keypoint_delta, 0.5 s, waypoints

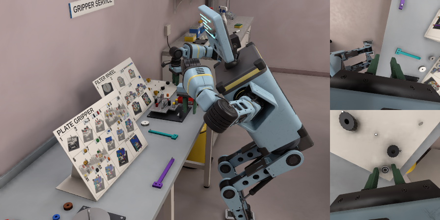R 60 806 2045, -1 100 0, -42 -1 91, 36. L 104 656 1323, 0 100 -1, -94 1 34, 32. Base. Camera 828, -1 44 90, 100 1 0

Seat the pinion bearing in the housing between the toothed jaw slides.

R500500500485500533515500468
